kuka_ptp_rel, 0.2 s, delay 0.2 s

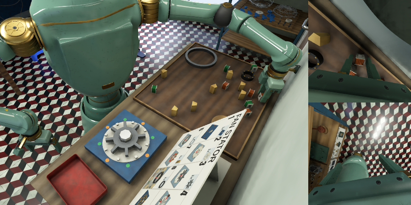R joints 75 83 -122 133 -158 63 -98, 247 -349 664, 0 0 -100, -50 -87 0, 110. L joints 99 61 -92 58 123 -101 81, 562 546 851, 0 0 -100, 80 -60 0, 38. Torso joints 226. Base. Camera 863 -155 1491, -57 33 -75, 48 88 1

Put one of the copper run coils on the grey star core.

L: PTP_REL {A1 0.01, A2 0.04, A3 0.00, A4 0.08, A5 -0.01, A6 0.00, A7 0.04}
L: GRIP(31.0)
